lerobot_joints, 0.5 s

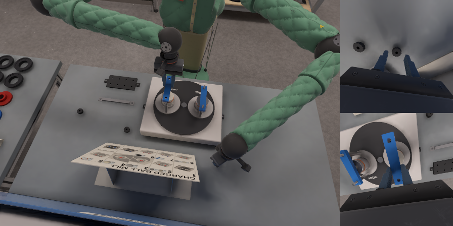R joints 102 27 -94 116 -90 85 -99, 658 54 208, 17 3 -98, 14 -99 0, 25. L joints 99 48 -112 87 97 -75 86, 874 355 46, 0 0 -100, 75 -67 0, 44. Torso joints 590. Base. Camera 1129 196 903, -43 -12 -89, -28 96 0
{"right_j1.pos": 102.2, "right_j2.pos": 26.6, "right_j3.pos": -94.0, "right_j4.pos": 115.8, "right_j5.pos": -90.1, "right_j6.pos": 84.7, "right_j7.pos": -99.0, "right_grip.pos": 23, "left_j1.pos": 99.0, "left_j2.pos": 47.7, "left_j3.pos": -111.8, "left_j4.pos": 87.3, "left_j5.pos": 96.6, "left_j6.pos": -74.8, "left_j7.pos": 85.9, "left_grip.pos": 40, "t1.pos": 589.7, "forward.pos": 0.0, "left.pos": 0.0, "turn_left.pos": 0.0}

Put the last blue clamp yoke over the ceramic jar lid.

{"right_j1.pos": 100.6, "right_j2.pos": 26.5, "right_j3.pos": -94.9, "right_j4.pos": 115.6, "right_j5.pos": -90.5, "right_j6.pos": 84.3, "right_j7.pos": -98.6, "right_grip.pos": 0, "left_j1.pos": 96.6, "left_j2.pos": 47.2, "left_j3.pos": -111.7, "left_j4.pos": 86.5, "left_j5.pos": 95.4, "left_j6.pos": -73.0, "left_j7.pos": 86.0, "left_grip.pos": 40, "t1.pos": 589.8, "forward.pos": 0.0, "left.pos": 0.0, "turn_left.pos": 0.0}
